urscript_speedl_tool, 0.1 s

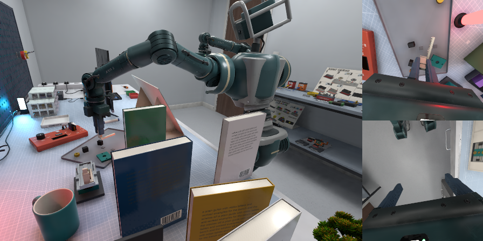R 146 143 1246, 0 100 0, -87 0 -50, 110. L -326 338 677, -1 100 0, 80 1 -59, 15. Base. Camera 432, 2 38 93, 100 -5 0

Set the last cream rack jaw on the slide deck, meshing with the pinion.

speedl(in_tool([0.000, 0.000, 0.000, 0.00, 0.00, 0.00]), a=5) # right
rq_move(0) # right
speedl(in_tool([-0.059, 0.063, -0.112, 0.03, 0.00, 1.14]), a=5) # left
rq_move(255) # left
set_base([0.000, 0.000, 0.00])
